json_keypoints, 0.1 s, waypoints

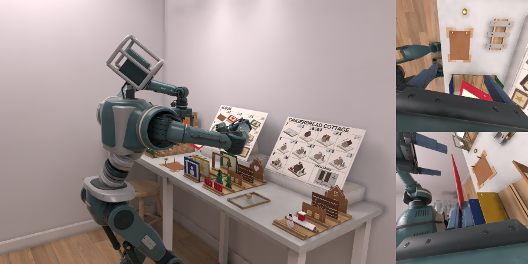R 451 -36 197, -54 73 -41, 55 -6 -83, 5. L 413 153 224, 0 0 -100, 97 -25 0, 110. Base. Camera -619 -1310 574, 61 77 -20, 79 -61 3
{"right": {"points": [516.4, -123.4, 247.0, 444.6, -34.7, 207.6, 458.3, -36.3, 186.9]}, "left": {"points": [413.3, 152.9, 344.3, 476.0, 136.6, 224.2, 350.0, 168.7, 224.5]}, "base": [0.0, 0.0, 0.000]}

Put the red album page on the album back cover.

{"right": {"points": [518.7, -118.1, 235.6, 443.7, -27.6, 208.5, 454.1, -28.9, 186.5]}, "left": {"points": [413.3, 153.5, 344.0, 475.8, 136.7, 223.9, 350.1, 169.8, 224.2]}, "base": [0.0, -0.4, -0.001]}
